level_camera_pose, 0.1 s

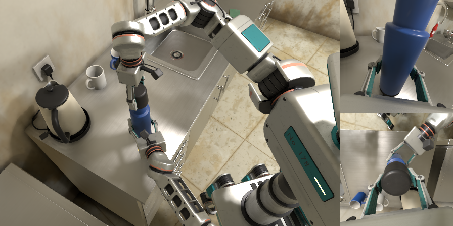R -97 723 536, 1 100 0, -27 0 -96, 71. L -99 894 546, -34 27 90, 93 -1 36, 71. Camera 990, 2 84 55, 100 -2 0
R476681384501600500473500404071 L475724387466527590593499536071

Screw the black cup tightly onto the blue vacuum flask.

R476683384501600500473500404061 L475724387466528590593499536062
